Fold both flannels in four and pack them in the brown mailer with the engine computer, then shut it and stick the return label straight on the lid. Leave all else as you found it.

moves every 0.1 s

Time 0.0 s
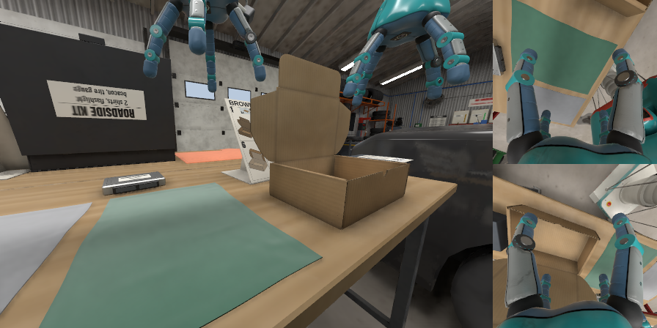C510 R556486318500600500401500490126t500427623i572500623m500572623r428500623e615465291 L486481312500600500599500510126t500573623i573500623m500427623r427500623e421451289 E494511

R500499499 L500499499
R500497499 L500497499
R500493499e500495499 L500493499e500495499
R500488499e500490498 L500488498e500490498
R500484498e500486498 L501484498e501486498
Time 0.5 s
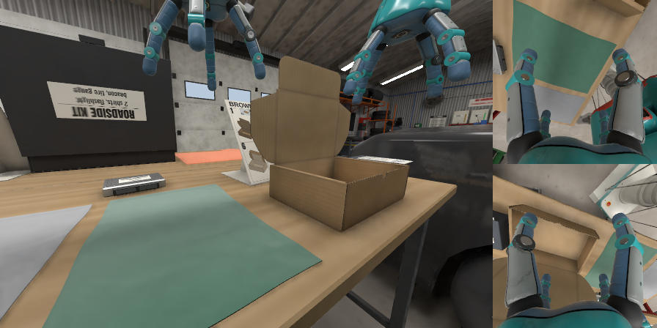C510 R556485318500600500401500490126t500427623i572500623m500572623r428500623e615464291 L486480311500600500599500510126t500573623i573500623m500427623r427500623e421450288 E494511

R500480498e500482498 L500480499e501482498
R500476499e499478498 L500476499e501478497
R500473499e498477498 L500473498501500500500e502476496
R500477499e499480498 L500477499e501479497
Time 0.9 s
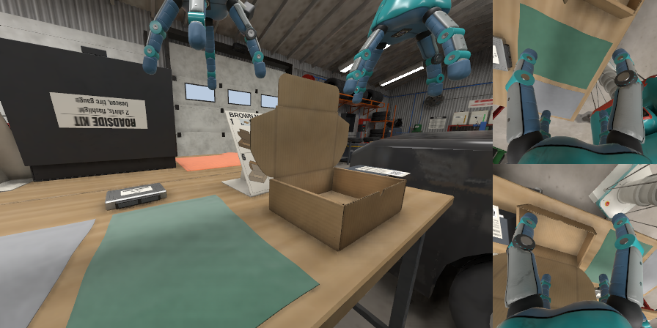C510 R556484318500600500400500490126t500427623i572500623m500572623r428500623e614464290 L486479311500600500599500510126t500573623i573500623m500427623r427500623e422450287 E494511

R500478499501500500500e499481498 L500478499e501480498
R500478499e500480498 L500478499e501479498
R500477499e500479498 L500477499e501479498
R500477499e499479498 L500477499e501479498
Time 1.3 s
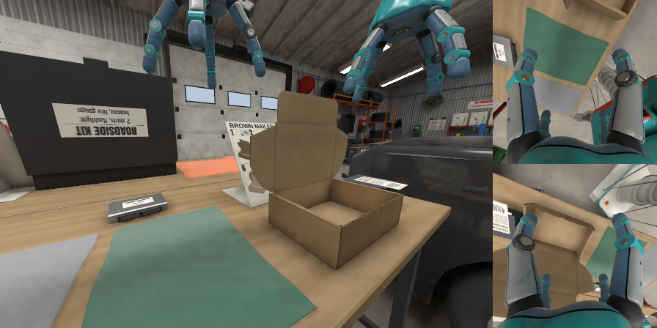C510 R556484318500600501401500490126t500427623i572500623m500572623r428500623e614464289 L486480312500600501599500510126t500573623i573500623m500427623r427500623e422450286 E494511

R500480499e500481499 L500479499e501480498
R500479499e499480499 L500479499e501479498
R500478499e500480499 L500479499e501480498
R500479499e499481499 L500479499e501481499
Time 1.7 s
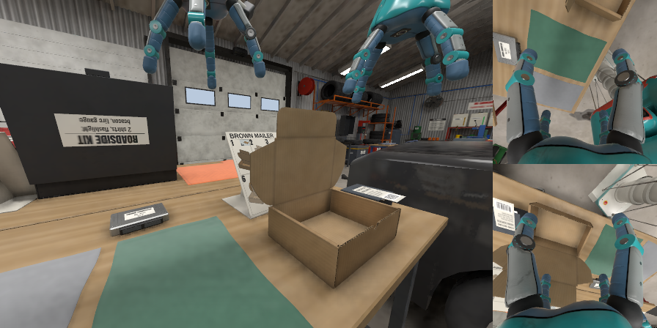C510 R556485318500600501400500490126t500427623i572500623m500572623r428500623e613464289 L486480312500600501599500510126t500573623i573500623m500427623r427500623e423450285 E494511

R500480499e500481499 L500480499e501481499
R500479499e500480499 L501480499e501480499
R500478499e500480499 L500478499e501479499
R500477499e499479499 L500477499e501479499
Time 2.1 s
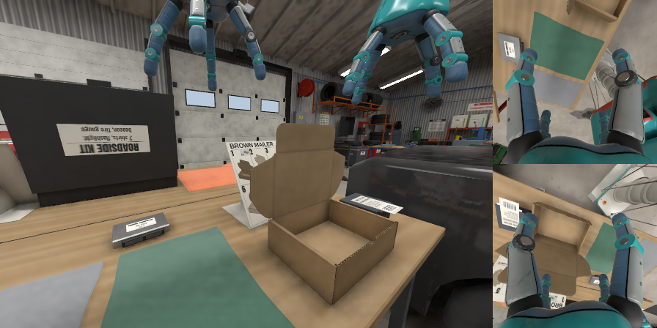C510 R556485318500600501400500490126t500427623i572500623m500572623r428500623e613465289 L486480312500600501599500510126t500573623i573500623m500427623r427500623e423450285 E494511

R500477499e499479499 L500478499e501479499
R500479499e500480499 L500480499e501480499
R501480499e500481499 L500480499e501481499
R501481499e500483500 L500481499e501483500
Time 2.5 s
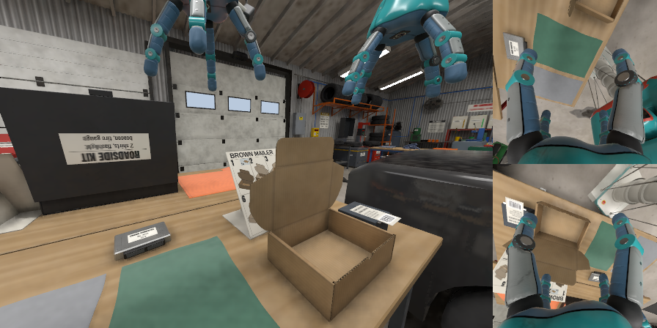C510 R556485318500600501401500490126t500427623i572500623m500572623r428500623e613464288 L486481312500600501599500510126t500573623i573500623m500427623r427500623e423449284 E494511

R500480499e499482500 L500480499e501482500
R500480499e499481500 L500479499e501481499
R500481499499500500500e500482500 L500481499e500482500
R500480499e500481500 L500480499e500481500
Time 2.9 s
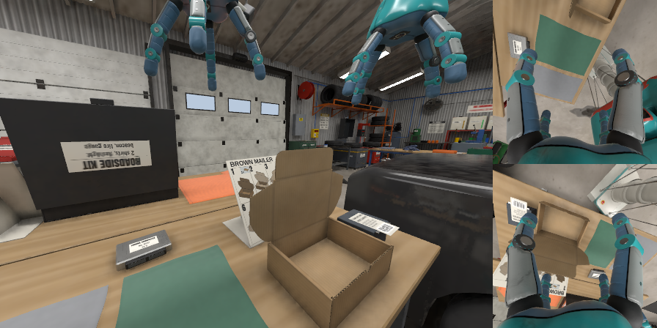C510 R556485318500600500400500490126t500427623i572500623m500572623r428500623e613464288 L486480312500600501599500510126t500573623i573500623m500427623r427500623e423449284 E494511

R500480499e500481500 L500480499499500500500e500480500
R500483499e502482499 L500482499e499481500
R500487499e502486499 L500487499500500500500e499487501
R500492499 L500492499e499494500
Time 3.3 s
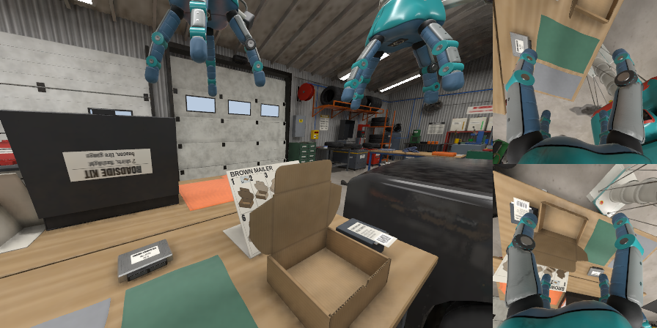C510 R556488318500600500400500490126t500427623i572500623m500572623r428500623e613466288 L486483312500600500599500510126t500573623i573500623m500427623r427500623e423452285 E494511

hold
hold
hold
hold
hold
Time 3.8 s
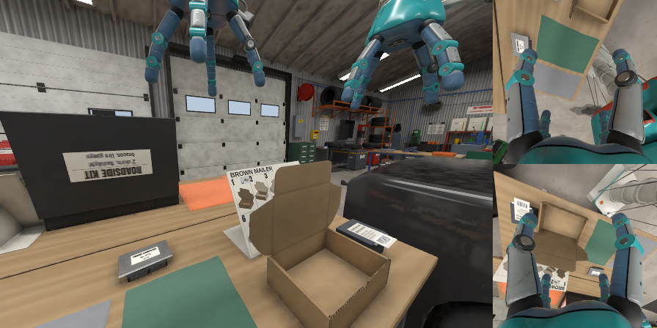C510 R556487318500600500400500490126t500427623i572500623m500572623r428500623e613466288 L486483312500600500599500510126t500573623i573500623m500427623r427500623e423451285 E494511

E501507
E505529
E510561
E516592
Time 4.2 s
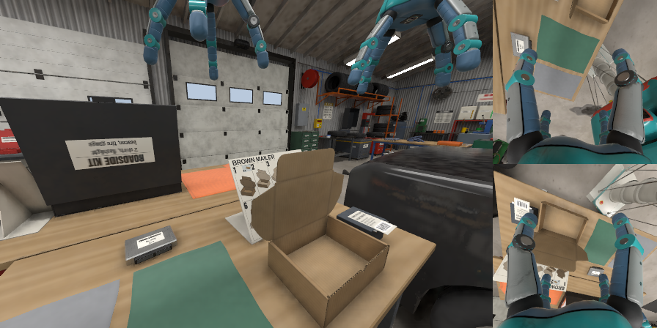C516 R558485317500600500400500492126t500427623i572500623m500572623r428500623e614464286 L487480312500600500600500508126t500573623i573500623m500427623r427500623e424449286 E495516

E519610
E519609
E515589
E509556
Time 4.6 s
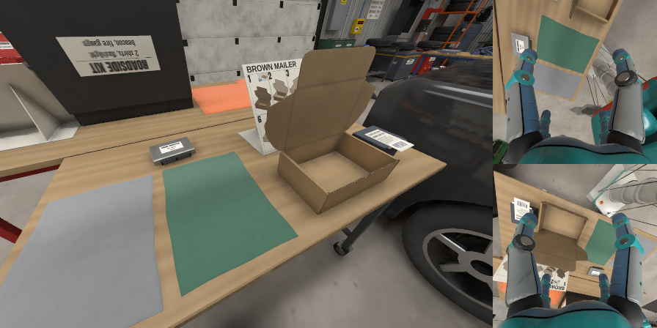C542 R565475314500600500400500500126t500427623i572500623m500572623r428500623e619454278 L494470314500600500600500500126t500573623i573500623m500427623r427500623e429439293 E499542

hold
hold
hold
hold
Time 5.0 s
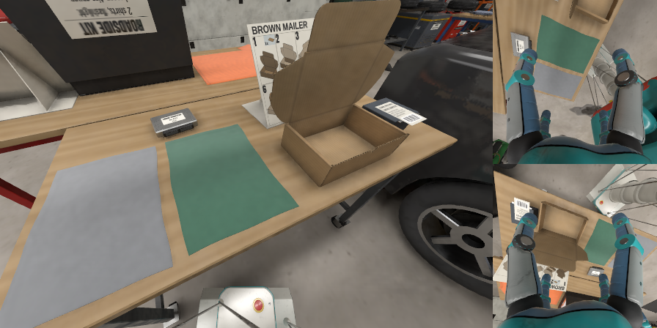C548 R566473313500600500400500501126t500427623i572500623m500572623r428500623e619452277 L495468315500600500600500499126t500573623i573500623m500427623r427500623e430437295 E500548

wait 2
B500500499
B498500493
B495500480
R501498497 L501498497 B493500465
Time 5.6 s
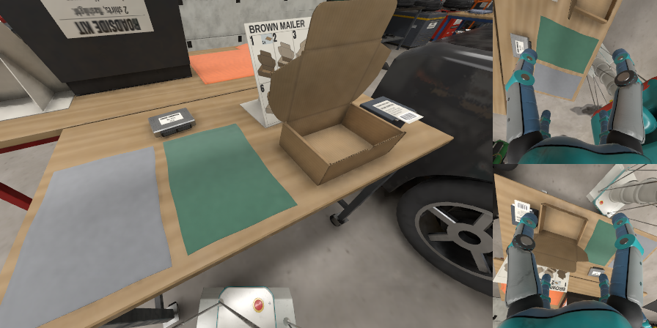C548 R566473313500600499400500501126t500427623i572500623m500572623r428500623e619451276 L495468315500600500600500499126t500573623i573500623m500427623r427500623e430437294 E500548

B490499452
R501499497 B487498441
L500499500 B485496431
R501498499 B485495423
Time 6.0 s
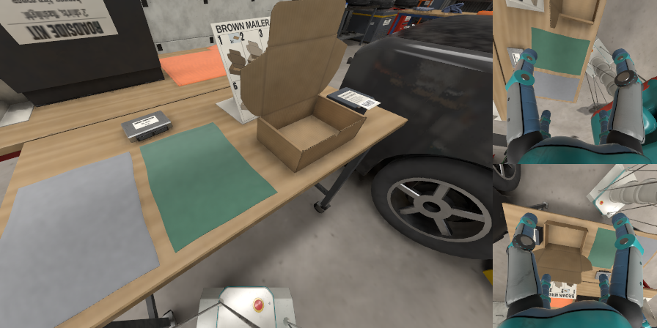C548 R566473313500600500400500501126t500427623i572500623m500572623r428500623e620452277 L496468315500600500600500499126t500573623i573500623m500427623r427500623e430437295 E500548

L501498500 B484493416
B484491413
B485489411
L500499499 B487487415
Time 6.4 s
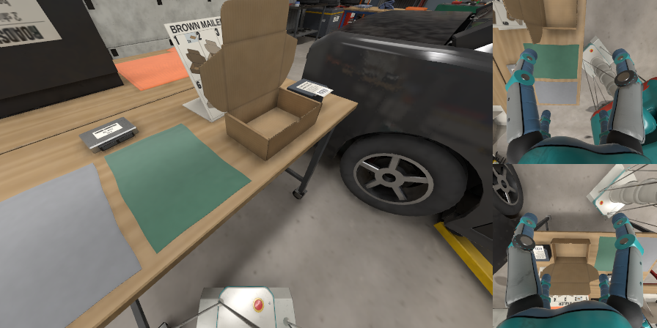C548 R566473313500600500400500501126t500427623i572500623m500572623r428500623e620452277 L496468315500600500600500499126t500573623i573500623m500427623r427500623e430437295 E500548

B490485424
B492483437
B495481458
R498498500 L498498500
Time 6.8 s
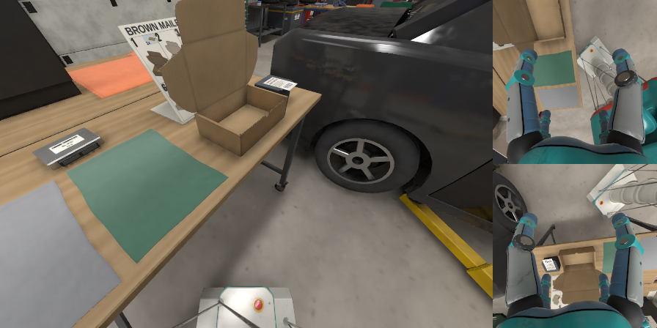C548 R566473313500600500400500501126t500427623i572500623m500572623r428500623e620452277 L496468315500600500600500499126t500573623i573500623m500427623r427500623e430437295 E500548

B507478492
R499499501 B520478501
R500500503 L500499502 B534479515
R498501507 L498501506 B545480521
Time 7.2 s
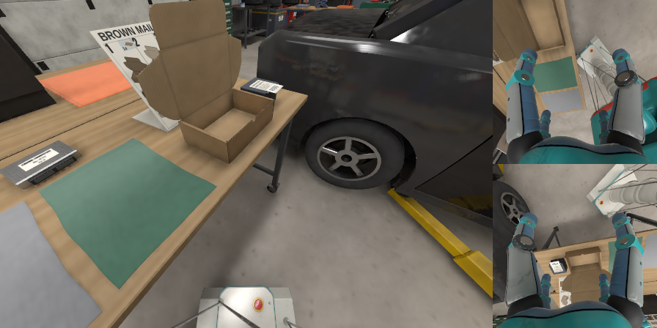C548 R566473313500600500400500501126t500427623i572500623m500572623r428500623e619452278 L496468315500600501600500499126t500573623i573500623m500427623r427500623e430437296 E500548

B552481521
B555482521
B554483522
B549484522
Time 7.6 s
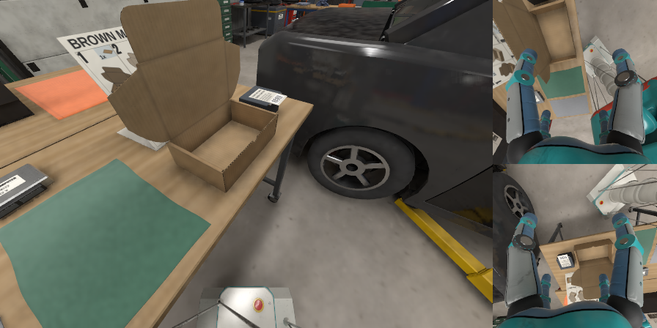C548 R566473314500600499400500501126t500427623i572500623m500572623r428500623e619451277 L496468315500600500600500499126t500573623i573500623m500427623r427500623e430437295 E500548

B540484522
B528484523
L500497495 B513484524
R500497494 B503484529
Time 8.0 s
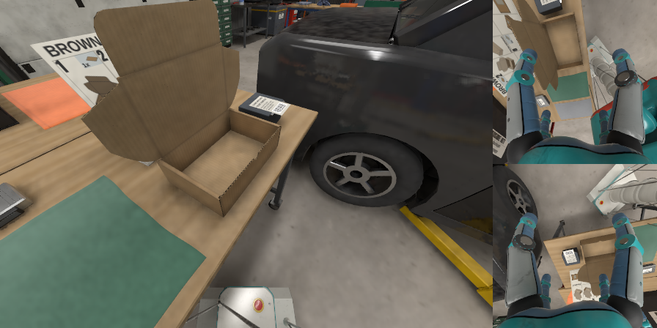C548 R566473313500600499400500502126t500427623i572500623m500572623r428500623e619451276 L496468315500600499600500499126t500573623i573500623m500427623r427500623e429437294 E500548

B500486525
B499487527
B499488539
B499489547
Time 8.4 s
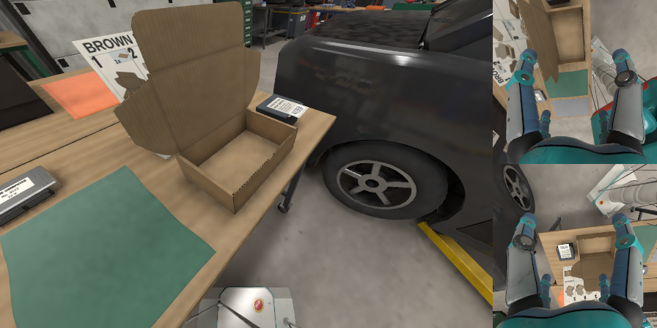C548 R566473314500600500400500501126t500427623i572500623m500572623r428500623e619452277 L496468315500600500600500499126t500573623i573500623m500427623r427500623e430437295 E500548

R498498499 B498490556
L498498499 B498492561
R500498499 B499495564
B500497571
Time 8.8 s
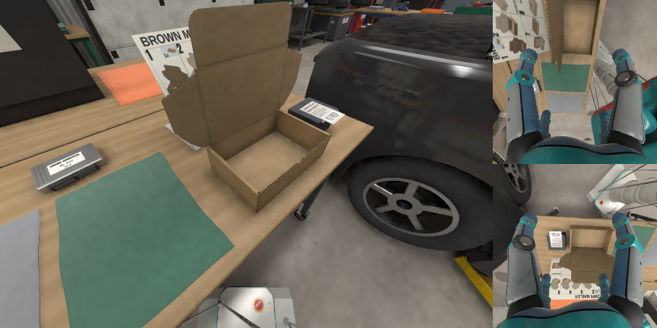C548 R566473313500600500400500501126t500427623i572500623m500572623r428500623e619452277 L495468315500600500600500499126t500573623i573500623m500427623r427500623e429437295 E500548

R499499501 B500499577
B500501578
B501504575
B502507572
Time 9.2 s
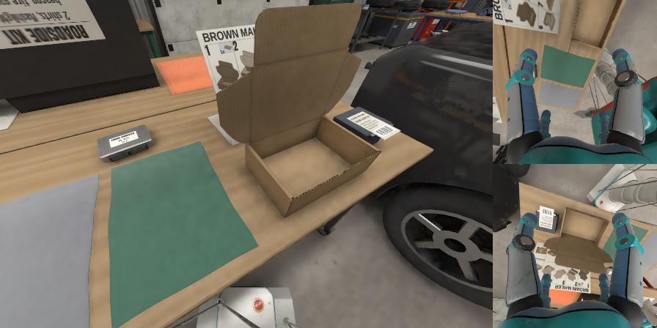C548 R566473314500600500400500501126t500427623i572500623m500572623r428500623e619452277 L495468315500600500600500499126t500573623i573500623m500427623r427500623e430437295 E500548

L500499500 B502510568
B502512562
B501514553
B501516540
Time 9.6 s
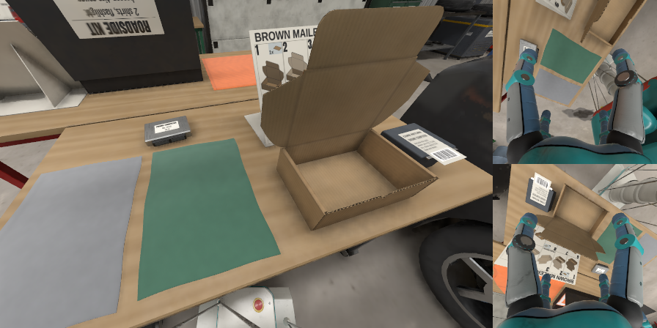C548 R566473314500600500400500501126t500427623i572500623m500572623r428500623e619452277 L495468315500600500600500499126t500573623i573500623m500427623r427500623e429437295 E500548

B500518529
B498520516
R501498498 B497521509
L501497496
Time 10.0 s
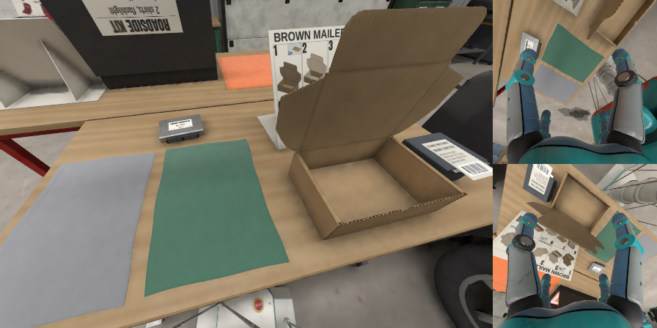C548 R566473314500600499400500501126t500427623i572500623m500572623r428500623e619451277 L495468315500600500600500499126t500573623i573500623m500427623r427500623e429437294 E500548

hold
R500499499
L501499500
hold
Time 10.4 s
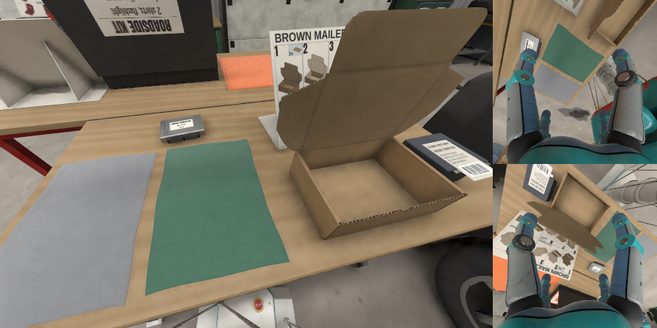C548 R566473313500600500400500501126t500427623i572500623m500572623r428500623e619452277 L495468315500600500600500499126t500573623i573500623m500427623r427500623e430437295 E500548

hold
hold
hold
hold
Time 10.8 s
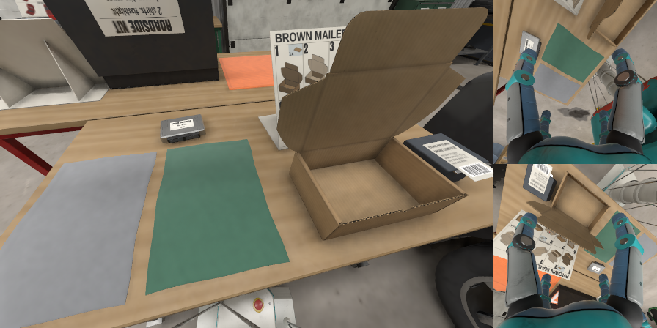C548 R566473313500600500400500501126t500427623i572500623m500572623r428500623e619451277 L495468315500600500600500499126t500573623i573500623m500427623r427500623e430437295 E500548

B500500500
Li502500499r498500499
Li508500496r492500496
Li514500492r486500492
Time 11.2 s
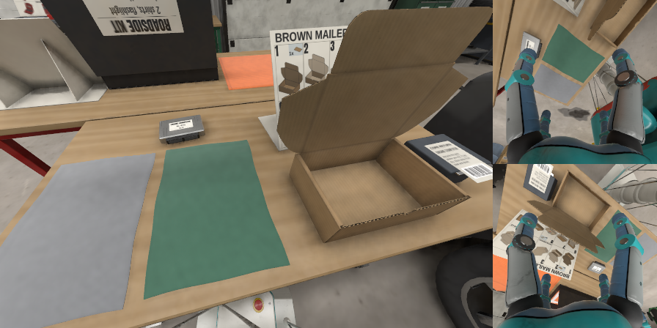C548 R566473313500600499400500501126t500427623i572500623m500572623r428500623e619451276 L495468315500600500600500499126t500573623i575500622m500427623r425500622e430437294 E500548

Li519500488r481500488
Li515500491r485500491
Li511500492r489500492
hold
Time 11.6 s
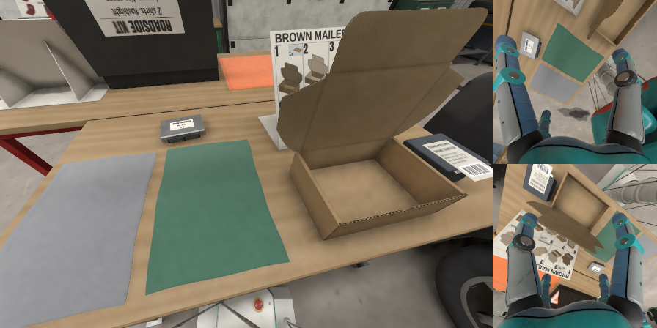C548 R566473313500600500400500501126t500427623i572500623m500572623r428500623e619452277 L495468315500600500600500499126t500573623i593500611m500427623r407500611e430437295 E500548

Li503500497r497500497
hold
Ri502500499r498500499
Ri509500496r491500496
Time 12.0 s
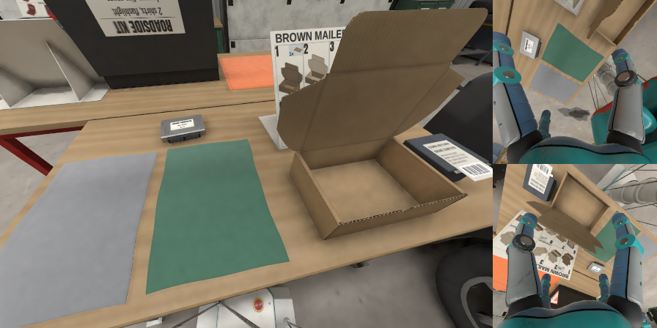C548 R566473313500600500400500501126t500427623i573500623m500572623r427500623e619452277 L495468315500600500600500499126t500573623i596500608m500427623r404500608e430437295 E500548

Ri512500494r488500494
Ri519500488r481500488
Ri515500490r485500490
Ri511500492r489500492
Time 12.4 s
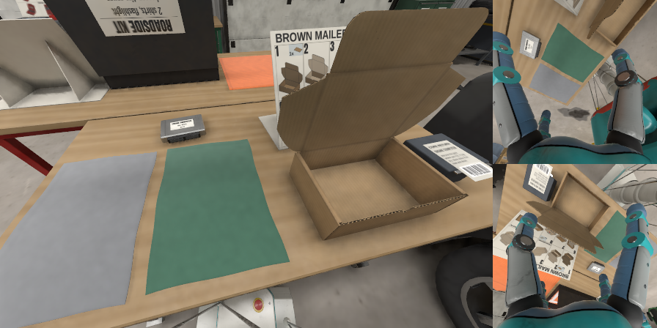C548 R566473313500600500400500501126t500427623i590500614m500572623r410500614e619452277 L495468315500600500600500499126t500573623i596500608m500427623r404500608e430437295 E500548

Ri507500495r493500495
hold
Rt500501500m500499500 Lt500499500m500501500
R494504496500503500500t500509500m500491500e500497499 L496503495500497500500t500491500m500509500e493497499
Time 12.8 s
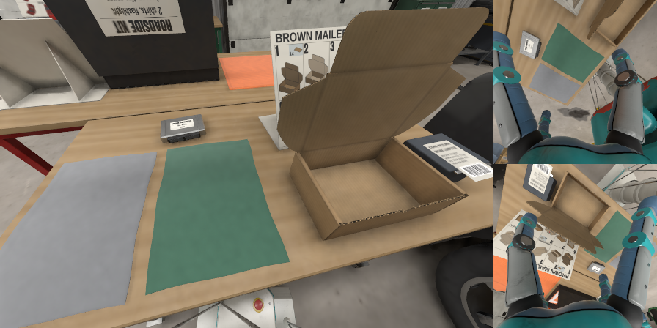C548 R566473313500600500400500501126t500428623i595500609m500572623r405500609e619452277 L495468315500600500600500499126t500572623i596500608m500427623r404500608e430437295 E500548

R484512493500507500500t500512500m500488500e499492499 L490512490500493500500t500488500m500512500e482492496
R473520489501512500500t500511500m500489500e496488500 L482522483500489500500t500489500m500511500e471492494
R465527486501516499500t500508499m500490499e491487504 L475530477500485500500t500492500m500511500e464499495
R462530484501518500500t500506500m500489500e485496511 L473534475500483500500t500494500m500511500
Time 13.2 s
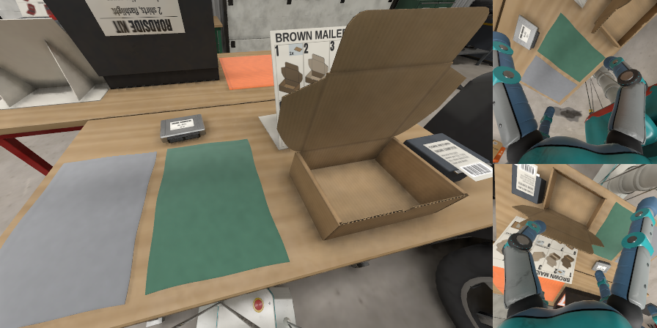C548 R555482310501600500402501518104t500441623i595500610m500559624r405500610e617447278 L488478309500600500599500515105t500559624i596500608m500441623r404500608e418435293 E500548

R462531484501518500500t500505500m500489500e482503515 L473536476500483500500t500495500m500511500
R463531484500519500500t500506500m500488500e478508518 L474537477500483500500t500495500m500511500
R463528484501519500500t500507500m500489500 L473536477500483500500t500494500m500511500e469520497
R462528484501518500500t500508500m500489500 L473535477499483500500t500493500m500511500
